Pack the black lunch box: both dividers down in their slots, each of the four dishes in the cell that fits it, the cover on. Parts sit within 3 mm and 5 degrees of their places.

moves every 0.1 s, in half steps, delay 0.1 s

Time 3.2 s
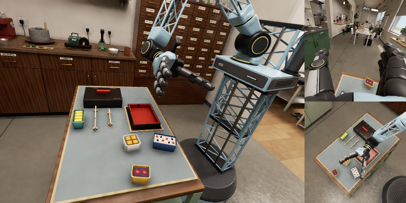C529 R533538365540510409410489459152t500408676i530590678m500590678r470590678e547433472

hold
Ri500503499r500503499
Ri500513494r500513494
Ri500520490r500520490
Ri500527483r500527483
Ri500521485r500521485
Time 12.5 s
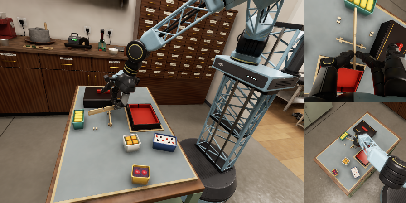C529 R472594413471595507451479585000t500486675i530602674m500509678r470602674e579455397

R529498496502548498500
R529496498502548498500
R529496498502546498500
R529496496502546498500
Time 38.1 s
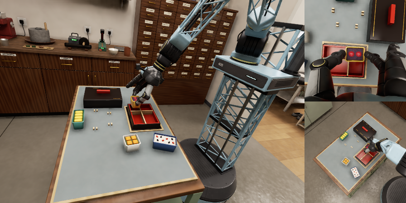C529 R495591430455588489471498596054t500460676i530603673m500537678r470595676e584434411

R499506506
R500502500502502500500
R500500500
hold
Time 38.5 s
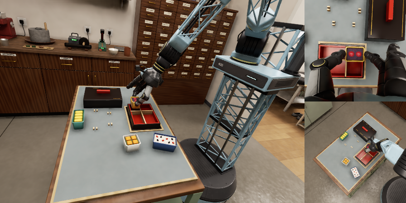C529 R494593432454588490473497596054t500460676i530603673m500537678r470595676e583436409

hold
hold
hold
R502510500
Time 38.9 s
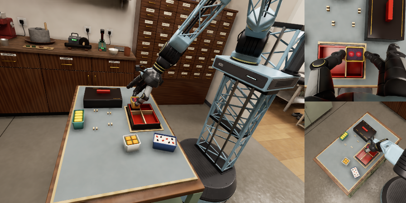C529 R494593432454588490474497596054t500460676i530603673m500537678r470595676e583436409

R502520502500498500500
R500528502
R500530500
R502526500
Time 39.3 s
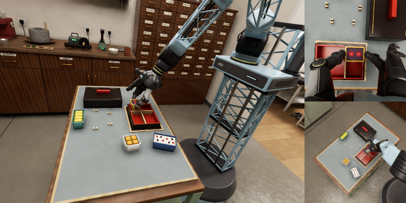C529 R494597432455589490473497596054t500460676i530603673m500537678r470595676e582440407

R500520500500500502500
R500510500
hold
hold
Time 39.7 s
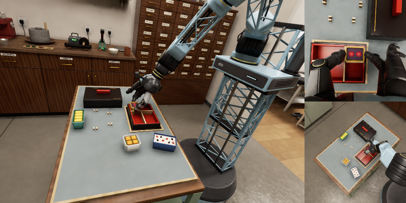C529 R494601432454588490473497596054t500460676i530603673m500537678r470595676e581445403

hold
Rt500505499i500503499m500492498
R500500500t500499500i500501500m500499500
Rm500501500
hold
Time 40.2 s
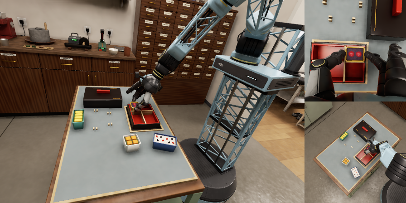C529 R494601432454588490473497596055t500459676i530605673m500537678r470595676e581445403

Rt500499500m500501500
Ri500502499m500501500r500502499
Rt500496500i500503498m500504500r500504498
Ri500503498
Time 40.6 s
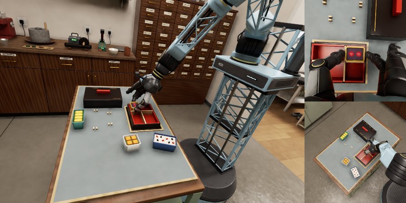C529 R494601432454588490473497596058t500458676i530604673m500539678r470595676e581445403

Rt500498500i500506496r500507497
Ri500512492m500501500r500514492
R500490500i500514489r500516490
R496474499500496500500i500513490r500516490
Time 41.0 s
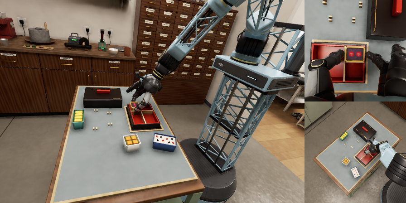C529 R494601432454588490473497596064t500455676i530612667m500542678r470607670e581445403

R487458493500490500500i500510492r500515489
R474450486498480502500i500506495
R462454479498470502500
R452464477500464502500r500504496
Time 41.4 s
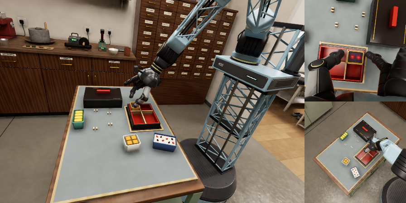C529 R491592430454588484463497593064t500455676i530624658m500542678r470621660e581438408

R447472472497462503500
R447480472497460503500
R447486472495460503500r500503497
R447492472495460503500
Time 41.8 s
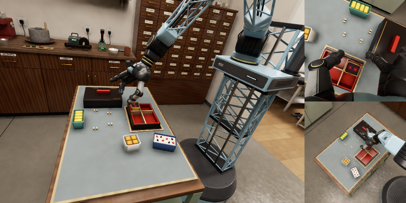C529 R480587423459587471438497579064t500455676i530625657m500542678r470622660e575436415

R447496472495460503500e456530515
R447498472495460503500
R449500472495460503500r500503497
R447502472495462503500
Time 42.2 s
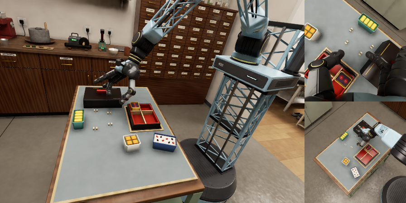C529 R469586417468585458418497558064t500455676i530625657m500542678r470621661e566442419

R447504472496462501500
R445506470496460501500r500503497e447554519
R445508471493460503500e447560519
R445510471493460503500r500503497
